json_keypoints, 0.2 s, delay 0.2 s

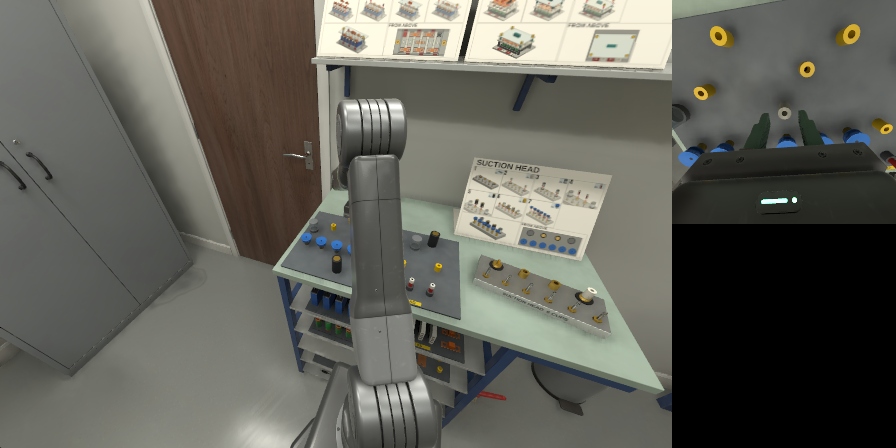R 581 196 940, 0 0 -100, -3 -100 0, 41. Base. Camera -88 32 1533, 73 28 -63, 36 -93 0
{"arm": {"points": [580.5, 196.4, 1060.0, 581.5, 226.7, 940.0, 579.6, 166.1, 940.0]}, "base": [0.0, 0.0, 0.000]}

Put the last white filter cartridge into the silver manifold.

{"arm": {"points": [581.1, 195.9, 1047.7, 582.1, 226.3, 927.7, 580.2, 165.7, 927.7]}}
